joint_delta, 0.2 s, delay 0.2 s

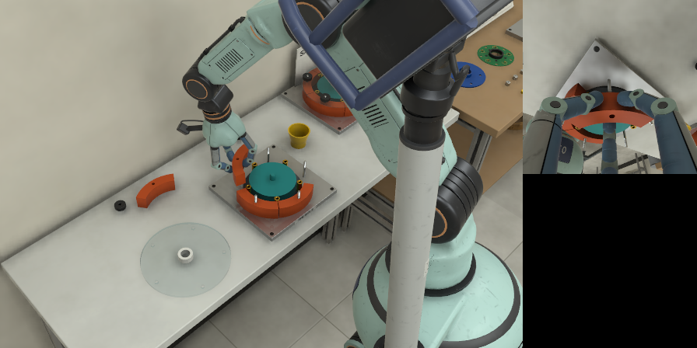R joints -3 30 103 -11 49 100, 448 -14 922, -15 -14 -98, 2 -99 14, 25, tips 0 -18 145, 16 10 145, -21 11 146. Torso joints 288. Base. Camera -211 755 1932, 42 -55 -72, -79 -61 1

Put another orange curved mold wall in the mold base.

R502510502498487501485t499508496i494501498m516489491 B500500500
